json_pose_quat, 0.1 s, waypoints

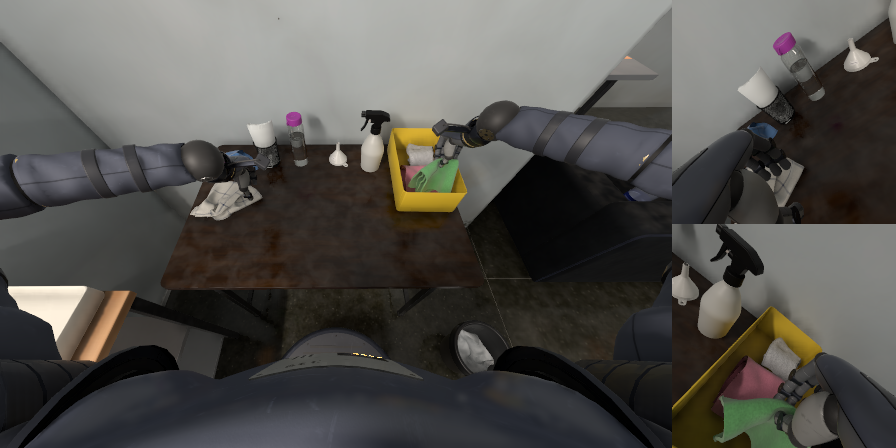R 635 -307 840, -1 -1 -100, 100 0 -1, 4, tips 11 39 123, 21 57 125, 4 60 125, -13 54 122, -28 54 109. L 544 241 823, 0 0 -100, -100 -9 0, 40, tips 15 -19 124, 21 -74 125, 4 -74 125, -13 -75 122, -27 -76 110. Base. Head 0 57. Camera 120 0 1302, 54 0 -84, 0 -100 0
{"right": {"position": [0.635, -0.307, 0.840], "rotation": [0.002, -0.706, -0.708, 0.006], "gripper": 0.004, "thumb": [0.011, 0.039, 0.123], "index": [0.021, 0.057, 0.125], "middle": [0.004, 0.060, 0.125], "ring": [-0.013, 0.054, 0.122], "little": [-0.028, 0.054, 0.109]}, "left": {"position": [0.544, 0.241, 0.823], "rotation": [0.001, -0.738, 0.675, -0.002], "gripper": 0.040, "thumb": [0.015, -0.019, 0.124], "index": [0.021, -0.074, 0.125], "middle": [0.004, -0.074, 0.125], "ring": [-0.013, -0.075, 0.122], "little": [-0.027, -0.076, 0.110]}, "base": [0.000, 0.000, 0.000], "head": [0.002, 1.001]}

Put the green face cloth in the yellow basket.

{"right": {"position": [0.635, -0.308, 0.833], "rotation": [0.001, -0.706, -0.708, 0.005], "gripper": 0.000, "thumb": [0.016, 0.054, 0.117], "index": [0.020, 0.047, 0.121], "middle": [0.004, 0.054, 0.123], "ring": [-0.013, 0.052, 0.121]}, "left": {"position": [0.544, 0.240, 0.822], "rotation": [0.001, -0.737, 0.676, -0.006], "little": [-0.027, -0.077, 0.110]}, "base": [0.000, 0.000, 0.001], "head": [-0.008, 0.999]}
